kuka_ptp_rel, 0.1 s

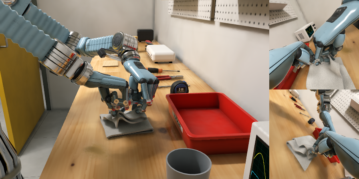R joints 103 1 -126 59 -144 -8 -100, 515 279 916, 9 -2 -100, 23 97 0, 0, tips 20 79 126, 19 99 126, 7 66 81, -10 64 58, -22 63 51. L joints 13 48 1 90 70 -55 -9, 548 333 917, -6 -24 -97, -97 24 0, 0, tips 19 -78 127, 20 -95 126, 7 -65 82, -10 -65 57, -22 -62 51. Torso joints 455. Camera 990 -191 1215, -62 71 -33, 76 65 -1

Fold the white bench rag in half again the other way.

R: PTP_REL {A1 -0.04, A2 -0.02, A3 -0.06, A4 -0.12, A5 0.00, A6 -0.11, A7 0.03}
L: PTP_REL {A1 0.09, A2 -0.02, A3 -0.06, A4 -0.07, A5 -0.04, A6 -0.01, A7 0.01}
